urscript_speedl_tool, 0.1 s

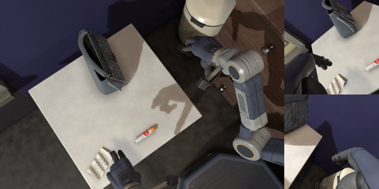R 178 896 308, 0 100 0, -58 0 81, 96, tips 15 -12 123, 21 106 124, 4 106 125, -13 107 122, -28 104 102. L -43 930 -34, 0 100 0, 58 0 -81, 96, tips 15 12 123, 23 -106 124, 6 -106 125, -10 -40 66, -21 -39 60. Camera 1610, 0 98 21, 100 0 0

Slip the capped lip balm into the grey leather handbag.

speedl(in_tool([-0.004, 0.002, 0.090, 0.00, 0.00, 0.00]), a=5) # right
rq_move(0) # right
set_thumb([0.000, 0.000, 0.000]) # right
set_index([0.000, 0.000, 0.000]) # right
set_middle([0.000, 0.000, 0.000]) # right
set_ring([0.000, 0.000, 0.000]) # right
set_little([0.000, 0.000, 0.000]) # right
speedl(in_tool([-0.002, -0.004, 0.087, 0.00, 0.00, 0.00]), a=5) # left
rq_move(0) # left
set_thumb([0.000, 0.000, 0.000]) # left
set_index([0.000, 0.000, 0.000]) # left
set_middle([0.000, 0.000, 0.000]) # left
set_ring([0.000, 0.000, 0.000]) # left
set_little([0.000, 0.000, 0.000]) # left
